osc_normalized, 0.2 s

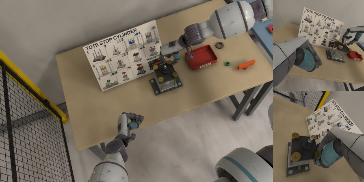R 766 10 153, 0 0 -100, 72 69 0, 13, tips 22 34 153, 23 82 155, 9 54 93. L 578 315 143, 3 -77 -64, -100 -3 0, 0, tips 12 -56 151, 27 -55 152, 9 -54 92. Base. Camera 121 445 1350, 44 -14 -89, -52 -85 -12

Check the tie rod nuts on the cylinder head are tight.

[0.000, 0.000, 0.000, 0.000, 0.000, 0.000, 0.85, 0.003, 0.016, -0.005, 0.001, -0.020, -0.005, 0.000, 0.000, 0.000, 0.000, 0.000, 0.000, 0.000, 0.000, 0.000, 1.00, 0.000, 0.000, 0.000, 0.000, 0.000, 0.000, 0.000, 0.000, 0.000, 0.000, 0.000, 0.000]
